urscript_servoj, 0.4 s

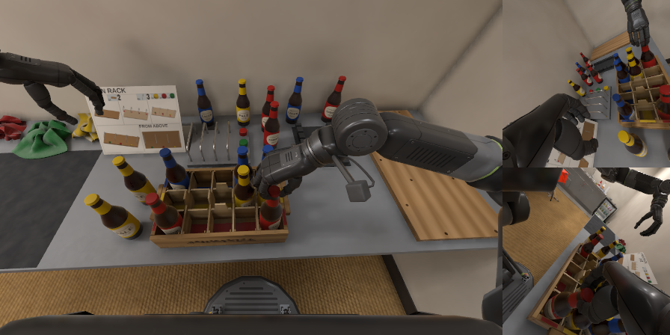R joints 76 49 -73 130 92 -61 -14, 305 -54 1026, 5 4 -100, -3 100 4, 18, tips 15 30 124, 22 63 126, 4 64 125, -13 57 122, -28 60 109. L joints 92 77 -72 91 118 -77 -39, 443 381 1144, 5 -7 -100, -57 82 -9, 40, tips 15 -19 125, 21 -74 125, 4 -74 126, -13 -75 122, -28 -76 110. Torso joints 339. Base. Head 0 52. Camera 73 1 1424, 61 0 -79, 0 -100 0
servoj([1.3192, 0.8482, -1.2811, 2.2661, 1.6014, -1.0706, -0.2459]) # right
rq_move(206) # right
set_thumb([0.015, 0.030, 0.124]) # right
set_index([0.022, 0.063, 0.126]) # right
set_middle([0.004, 0.064, 0.125]) # right
set_ring([-0.013, 0.057, 0.122]) # right
set_little([-0.028, 0.060, 0.109]) # right
servoj([1.6067, 1.3476, -1.2490, 1.5929, 2.0535, -1.3454, -0.6870]) # left
rq_move(149) # left
set_thumb([0.015, -0.019, 0.125]) # left
set_index([0.021, -0.074, 0.125]) # left
set_middle([0.004, -0.074, 0.126]) # left
set_ring([-0.013, -0.075, 0.122]) # left
set_little([-0.028, -0.076, 0.110]) # left
set_torso([0.339])
set_base([0.000, 0.000, 0.0000])
set_head([0.0005, 0.8996])

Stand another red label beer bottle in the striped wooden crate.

servoj([1.3137, 0.8493, -1.2830, 2.2671, 1.5954, -1.0665, -0.2485]) # right
rq_move(245) # right
set_thumb([0.016, 0.045, 0.119]) # right
set_index([0.021, 0.055, 0.123]) # right
set_middle([0.004, 0.057, 0.123]) # right
rq_move(148) # left
set_thumb([0.015, -0.020, 0.125]) # left
set_base([0.000, 0.000, -0.0002])
set_head([-0.0015, 0.9002])
